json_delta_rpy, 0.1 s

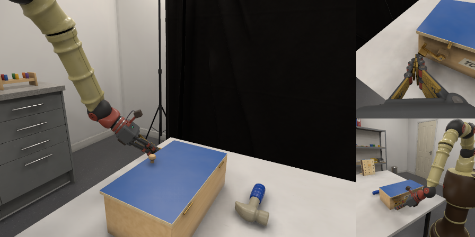R 626 394 813, 74 -19 -64, -25 -97 0, 0. Camera 490 -339 1205, 26 92 -31, 96 -26 2

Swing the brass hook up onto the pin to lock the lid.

{"arm": {"position": {"x": -3.0, "y": -2.4, "z": 8.5}, "grip": 0.01}}
